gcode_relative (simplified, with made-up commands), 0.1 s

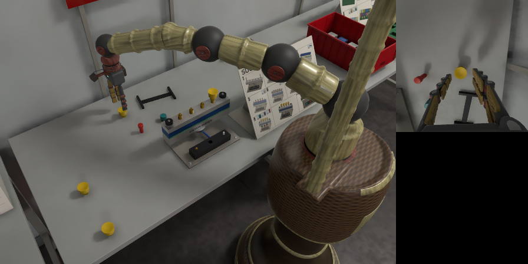R 813 329 81, 1 -1 -100, 99 -14 1, 58. Base. Camera -195 831 1018, 50 -48 -72, -70 -72 -1

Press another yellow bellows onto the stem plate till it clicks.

G91 G1 X-1.3 Y0.3 Z-2.6 A0.0 B0.0 C0.0 S49.8
